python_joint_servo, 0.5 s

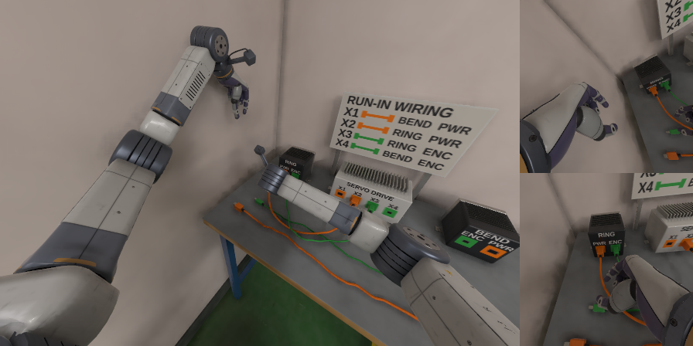R joints 70 0 -75 77 23 -80 126, 658 143 112, 33 54 -77, 79 -61 -8, 18, tips 15 23 124, 15 70 125, 7 43 74, -10 40 66, -21 39 59. L joints 93 26 -42 58 52 -95 9, 718 263 366, 0 0 -100, -99 14 0, 23, tips 15 -21 125, 15 -73 126, 6 -44 74, -10 -40 66, -21 -39 59. Torso joints 687. Base. Head 16 36. Camera 134 24 555, 78 22 -59, 28 -96 0
right.servo_j([1.226, 0.000, -1.310, 1.351, 0.398, -1.400, 2.194])
right.gripper.move(0.018)
right.move_thumb(0.015, 0.023, 0.124)
right.move_index(0.015, 0.070, 0.125)
right.move_middle(0.007, 0.043, 0.074)
right.move_ring(-0.010, 0.040, 0.066)
right.move_little(-0.021, 0.039, 0.059)
left.servo_j([1.616, 0.459, -0.729, 1.005, 0.915, -1.659, 0.165])
left.gripper.move(0.023)
left.move_thumb(0.015, -0.021, 0.125)
left.move_index(0.015, -0.073, 0.126)
left.move_middle(0.006, -0.044, 0.074)
left.move_ring(-0.010, -0.040, 0.066)
left.move_little(-0.021, -0.039, 0.059)
torso.move(0.687)
base.move(0.000, 0.000, 0.000)
head.move(0.281, 0.629)

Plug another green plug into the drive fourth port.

right.servo_j([1.282, -0.058, -1.507, 1.299, 0.368, -1.355, 2.143])
left.move_middle(0.006, -0.044, 0.073)
